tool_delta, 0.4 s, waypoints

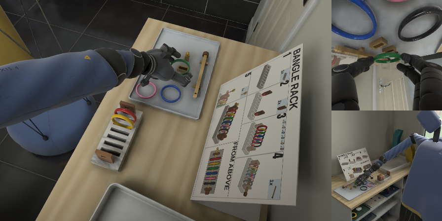R 89 623 541, 59 61 52, -58 -13 81, 63, tips 0 -44 174, 15 46 176, -15 39 175. Base. Camera 678, 5 86 50, 100 -6 0

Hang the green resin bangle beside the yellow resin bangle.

R474502452501502514485t500506499i500492499m500500500 B500500500
